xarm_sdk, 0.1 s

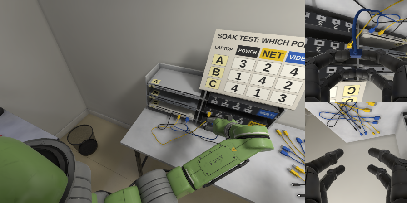R 498 -519 1110, 70 -26 -66, 34 94 0, 45, tips 18 -30 146, 18 31 146, -18 31 146, -18 -31 147. L 594 -60 1015, 72 28 -64, -36 93 1, 14, tips 19 14 130, 18 -16 130, -18 -5 130, -18 6 129. Base. Head 25 41. Camera 109 33 1500, 68 32 -66, 42 -91 0
right.set_servo_cartesian([498.1, -519.5, 1110.1, -179.7, 48.4, 160.4])
right.set_gripper_position(302)
right.move_thumb(18.4, -30.2, 146.4)
right.move_index(18.4, 30.6, 146.5)
right.move_middle(-18.4, 30.6, 146.4)
right.move_ring(-18.4, -30.6, 146.8)
left.set_servo_cartesian([594.0, -60.0, 1015.0, 179.3, 50.4, -159.5])
left.set_gripper_position(97)
left.move_thumb(19.3, 14.2, 129.8)
left.move_index(18.4, -16.2, 130.1)
left.move_middle(-18.4, -4.8, 129.7)
left.move_ring(-18.4, 5.5, 129.3)
base.move(0.0, 0.0, 0.0)
head.move(24.8, 41.3)

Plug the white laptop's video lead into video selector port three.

right.set_servo_cartesian([498.0, -519.7, 1110.0, -179.7, 48.4, 160.4])
right.set_gripper_position(301)
right.move_thumb(18.4, -29.8, 146.7)
right.move_index(18.4, 30.4, 146.5)
right.move_middle(-18.4, 30.8, 146.2)
right.move_ring(-18.4, -30.2, 147.2)
left.set_servo_cartesian([606.6, -113.3, 1035.1, 180.1, 49.9, -171.4])
left.set_gripper_position(0)
left.move_thumb(18.9, 1.2, 121.8)
left.move_index(18.4, 3.8, 118.8)
left.move_middle(-18.4, 13.3, 116.6)
left.move_ring(-18.4, -12.4, 117.2)
base.move(0.2, 0.0, 0.0)
